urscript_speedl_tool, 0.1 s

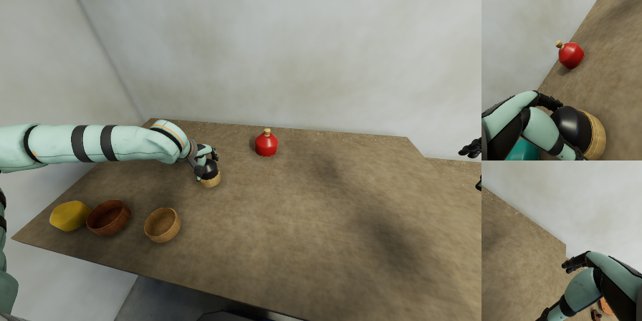R 423 235 203, -1 100 0, 56 0 83, 81, tips 13 -10 103, 18 89 104, 3 89 105. L -125 375 356, -5 100 4, -42 2 -91, 81, tips 13 9 104, 20 -87 105, 5 -88 105. Base. Head 12 32. Camera 435, -3 70 72, 100 4 0

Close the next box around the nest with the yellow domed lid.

speedl(in_tool([0.000, 0.000, 0.000, 0.00, 0.00, 0.00]), a=5) # right
rq_move(0) # right
set_thumb([0.000, 0.000, 0.000]) # right
set_index([0.000, 0.000, 0.000]) # right
set_middle([0.000, 0.000, 0.000]) # right
speedl(in_tool([0.005, -0.005, -0.060, 0.00, 0.00, 0.00]), a=5) # left
rq_move(0) # left
set_thumb([0.000, 0.000, 0.000]) # left
set_index([0.000, 0.000, 0.000]) # left
set_middle([0.000, 0.000, 0.000]) # left
set_base([0.000, 0.000, 0.00])
set_head([0.00, 0.00])
